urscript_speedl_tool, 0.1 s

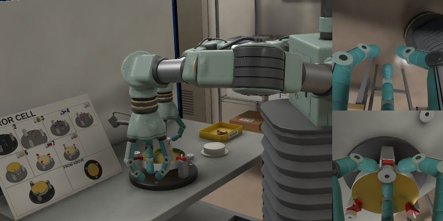R -30 557 1569, 0 100 0, 80 0 -61, 34, tips 0 -25 133, 22 12 132, -21 12 132. L -64 437 1030, 0 100 0, -2 0 100, 29, tips 0 23 146, 20 -11 147, -19 -11 147. Base. Camera 647, -2 27 96, 100 6 0

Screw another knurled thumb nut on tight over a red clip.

speedl(in_tool([0.000, 0.003, 0.000, -0.01, 0.01, -2.10]), a=5) # right
rq_move(194) # right
set_thumb([0.000, 0.000, 0.000]) # right
set_index([0.000, 0.000, 0.000]) # right
set_middle([0.000, 0.000, 0.000]) # right
speedl(in_tool([0.000, 0.000, 0.000, 0.00, 0.00, 0.00]), a=5) # left
rq_move(202) # left
set_thumb([0.000, 0.000, 0.000]) # left
set_index([0.000, 0.000, 0.000]) # left
set_middle([0.000, 0.000, 0.000]) # left
set_base([0.000, 0.000, 0.00])
